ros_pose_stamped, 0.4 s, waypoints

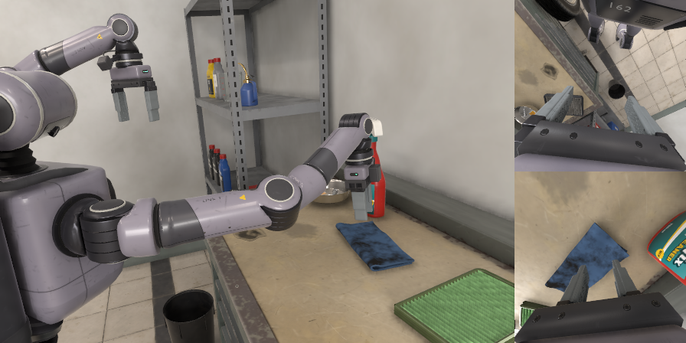R 488 -599 66, -1 -11 -99, 100 -5 -1, 44. L 335 -63 326, 0 0 -100, 0 100 0, 94. Camera -318 -740 421, 85 45 -29, 45 -89 -8
right_pose: {position: {x: 0.4881, y: -0.5987, z: 0.0664}, orientation: {x: 0.725, y: 0.687, z: -0.041, w: 0.034}}
right_gripper: {position: 0.0443}
left_pose: {position: {x: 0.3354, y: -0.0634, z: 0.3255}, orientation: {x: 0.000, y: 1.000, z: 0.000, w: 0.000}}
left_gripper: {position: 0.0940}

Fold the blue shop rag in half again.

right_pose: {position: {x: 0.5046, y: -0.5752, z: 0.0567}, orientation: {x: 0.535, y: 0.842, z: -0.072, w: -0.011}}
left_pose: {position: {x: 0.3356, y: -0.0634, z: 0.3255}, orientation: {x: 0.000, y: 1.000, z: 0.000, w: 0.000}}
